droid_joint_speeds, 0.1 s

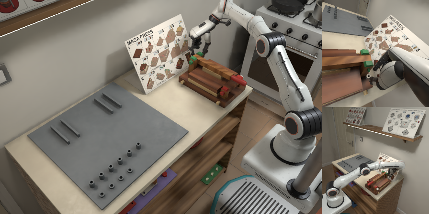R joints 25 55 42 6 103 -112, 743 -161 111, -14 11 -98, 59 81 0, 13, tips 21 42 176, 22 91 178, 9 62 106, -14 57 94, -30 56 85. Torso joints 480. Base. Camera -102 957 1070, 51 -49 -71, -69 -72 1

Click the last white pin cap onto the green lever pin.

[0.00, -0.01, 0.04, 0.02, -0.03, 0.00, 0.91, 0.000, 0.000, 0.000, 0.000, 0.000, 0.000, 0.000, 0.000, 0.000, 0.000, 0.000, 0.000, 0.000, 0.000, 0.000, 0.000, 0.000, 0.000, 0.00]
